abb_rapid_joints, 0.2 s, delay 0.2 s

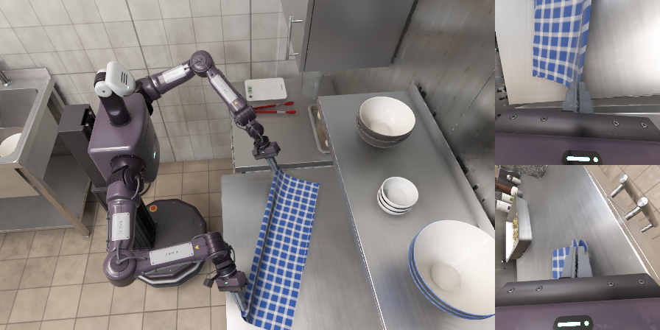R joints 32 89 -41 106 -72 -57 44, 450 -608 919, 32 -74 -60, -70 24 -67, 2. L joints 109 17 -123 83 -32 6 -129, 638 -33 919, 41 -42 -81, -80 26 -53, 1. Torso joints 669. Camera 463 -913 2172, 3 59 -81, 100 -8 -2
T_ROB_R: MoveAbsJ [32.2,88.6,-40.8,106.0,-72.2,-56.5,44.4], vmax, fine, tool0;
T_ROB_R: g_MoveTo 2.0;
T_ROB_L: MoveAbsJ [108.9,16.9,-122.6,83.4,-31.6,5.9,-128.5], vmax, fine, tool0;
T_ROB_L: g_MoveTo 1.5;
Set_torso [668.7];

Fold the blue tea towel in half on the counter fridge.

T_ROB_R: MoveAbsJ [28.3,94.6,-44.4,108.9,-64.8,-46.3,40.4], vmax, fine, tool0;
T_ROB_R: g_MoveTo 0.0;
T_ROB_L: MoveAbsJ [106.6,17.1,-123.8,84.9,-33.4,6.9,-127.6], vmax, fine, tool0;
T_ROB_L: g_MoveTo 0.0;
